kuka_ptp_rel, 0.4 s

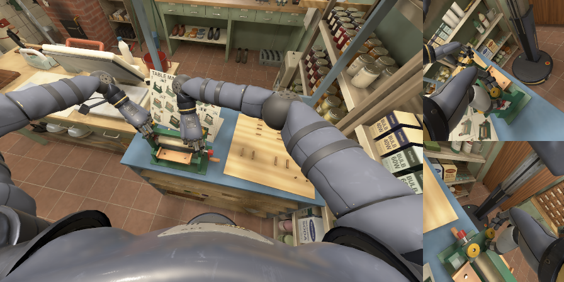R joints 76 -9 -94 56 108 -105 -128, 426 78 224, 0 0 -100, -96 -28 0, 32, tips 15 23 124, 24 69 125, 6 70 125, -10 40 66, -22 39 59. L joints 79 60 -97 84 124 -78 -103, 460 308 224, 0 0 -100, 48 88 0, 31, tips 15 -24 125, 24 -70 125, 6 -69 125, -10 -40 66, -21 -39 60. Torso joints 911. Base. Camera 118 5 747, 52 3 -85, 6 -100 0

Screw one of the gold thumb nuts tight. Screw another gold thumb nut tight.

R: PTP_REL {A1 0.00, A2 -0.23, A3 -0.02, A4 -0.15, A5 -0.01, A6 -0.01, A7 0.11}
R: GRIP(20.3)
R: SET_thumb({thumb_x 0.3, thumb_y 2.1, thumb_z 0.0})
R: SET_index({index_x 0.1, index_y -3.0, index_z 0.3})
R: SET_middle({middle_x 0.0, middle_y -4.2, middle_z 0.0})
L: PTP_REL {A1 -0.05, A2 0.18, A3 0.01, A4 0.01, A5 0.05, A6 -0.03, A7 -0.21}
L: GRIP(19.3)
L: SET_thumb({thumb_x -0.4, thumb_y -5.1, thumb_z 0.0})
L: SET_index({index_x 0.0, index_y 4.2, index_z 0.0})
L: SET_middle({middle_x 0.0, middle_y -1.6, middle_z 0.2})
